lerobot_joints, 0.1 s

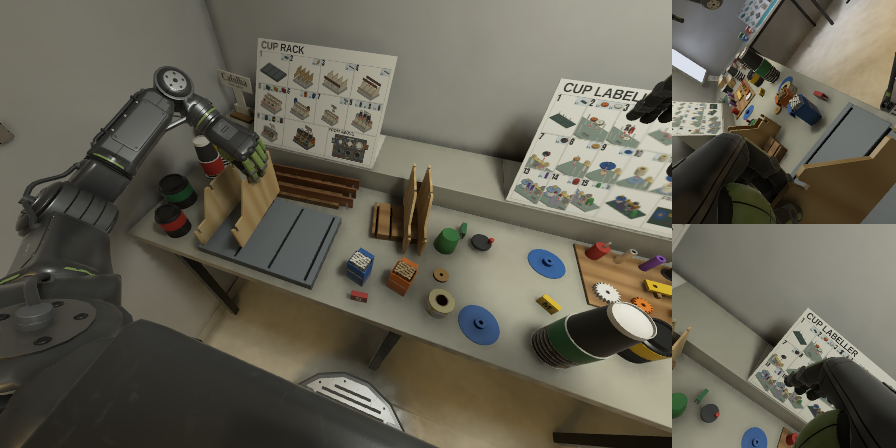R joints 92 47 -46 106 -109 111 -134, 475 -240 433, 0 0 -100, 100 0 0, 96, tips 15 -12 123, 21 106 124, 4 106 125, -13 107 122, -28 104 102. L joints 51 59 -32 72 110 -99 -95, 470 377 191, 16 -16 -97, 19 97 -13, 0, tips 18 -40 124, 23 -56 126, 4 -53 125, -12 -50 121, -27 -50 109. Torso joints 426. Base. Head 20 52. Camera 93 27 608, 58 21 -79, 34 -94 0
{"right_j1.pos": 91.9, "right_j2.pos": 47.1, "right_j3.pos": -45.9, "right_j4.pos": 106.0, "right_j5.pos": -109.0, "right_j6.pos": 111.4, "right_j7.pos": -133.8, "right_grip.pos": 100, "right_thumb_x.pos": 15.0, "right_thumb_y.pos": -11.9, "right_thumb_z.pos": 123.1, "right_index_x.pos": 21.1, "right_index_y.pos": 105.6, "right_index_z.pos": 124.2, "right_middle_x.pos": 4.0, "right_middle_y.pos": 106.2, "right_middle_z.pos": 125.3, "right_ring_x.pos": -12.5, "right_ring_y.pos": 106.7, "right_ring_z.pos": 121.6, "right_little_x.pos": -28.1, "right_little_y.pos": 104.4, "right_little_z.pos": 102.2, "left_j1.pos": 50.5, "left_j2.pos": 58.9, "left_j3.pos": -31.8, "left_j4.pos": 71.6, "left_j5.pos": 110.2, "left_j6.pos": -99.3, "left_j7.pos": -94.6, "left_grip.pos": 0, "left_thumb_x.pos": 17.7, "left_thumb_y.pos": -40.2, "left_thumb_z.pos": 123.6, "left_index_x.pos": 22.6, "left_index_y.pos": -55.5, "left_index_z.pos": 125.6, "left_middle_x.pos": 4.3, "left_middle_y.pos": -52.9, "left_middle_z.pos": 124.8, "left_ring_x.pos": -11.8, "left_ring_y.pos": -50.4, "left_ring_z.pos": 121.5, "left_little_x.pos": -27.3, "left_little_y.pos": -50.3, "left_little_z.pos": 109.0, "t1.pos": 426.2, "forward.pos": 0.0, "left.pos": 0.0, "turn_left.pos": 0.0, "pan.pos": 20.1, "tilt.pos": 52.0}

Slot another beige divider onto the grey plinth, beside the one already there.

{"right_j1.pos": 91.9, "right_j2.pos": 47.1, "right_j3.pos": -46.0, "right_j4.pos": 106.0, "right_j5.pos": -109.0, "right_j6.pos": 111.3, "right_j7.pos": -133.8, "right_grip.pos": 100, "right_thumb_x.pos": 14.9, "right_thumb_y.pos": -11.9, "right_thumb_z.pos": 123.1, "right_index_x.pos": 21.1, "right_index_y.pos": 105.6, "right_index_z.pos": 124.2, "right_middle_x.pos": 3.9, "right_middle_y.pos": 106.2, "right_middle_z.pos": 125.3, "right_ring_x.pos": -12.6, "right_ring_y.pos": 106.7, "right_ring_z.pos": 121.6, "right_little_x.pos": -28.2, "right_little_y.pos": 104.3, "right_little_z.pos": 102.2, "left_j1.pos": 48.5, "left_j2.pos": 60.6, "left_j3.pos": -31.1, "left_j4.pos": 70.2, "left_j5.pos": 110.8, "left_j6.pos": -99.9, "left_j7.pos": -97.7, "left_grip.pos": 1, "left_thumb_x.pos": 13.8, "left_thumb_y.pos": -74.4, "left_thumb_z.pos": 104.6, "left_index_x.pos": 19.1, "left_index_y.pos": -33.0, "left_index_z.pos": 114.5, "left_middle_x.pos": 4.5, "left_middle_y.pos": -44.2, "left_middle_z.pos": 120.3, "left_ring_x.pos": -11.2, "left_ring_y.pos": -45.9, "left_ring_z.pos": 119.4, "left_little_x.pos": -27.2, "left_little_y.pos": -50.2, "left_little_z.pos": 109.0, "t1.pos": 426.2, "forward.pos": 0.0, "left.pos": 0.0, "turn_left.pos": 0.0, "pan.pos": 20.0, "tilt.pos": 52.0}
